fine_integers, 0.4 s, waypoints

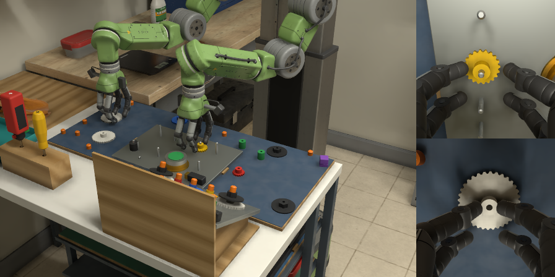R 518 -263 33, 0 0 -100, -99 -12 0, 13, tips 18 -10 146, 18 19 146, -18 22 147, -18 -22 147. L 506 51 42, 0 0 -100, 99 12 0, 35, tips 18 25 146, 18 -26 147, -18 -28 146, -18 29 147. Base. Camera 1470 883 793, -67 -54 -50, -63 78 -1
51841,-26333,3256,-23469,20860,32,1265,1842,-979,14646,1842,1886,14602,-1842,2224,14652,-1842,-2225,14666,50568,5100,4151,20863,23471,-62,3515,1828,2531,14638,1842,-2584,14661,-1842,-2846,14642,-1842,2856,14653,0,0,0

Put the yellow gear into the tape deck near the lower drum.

51841,-26312,3232,-23469,20865,34,0,1844,-440,14420,1842,1055,14368,-1842,2203,14699,-1842,-2278,14721,50605,5104,4823,20862,23469,-63,3315,1828,2497,14642,1842,-2559,14677,-1842,-2557,14642,-1842,2566,14653,-6,1,1
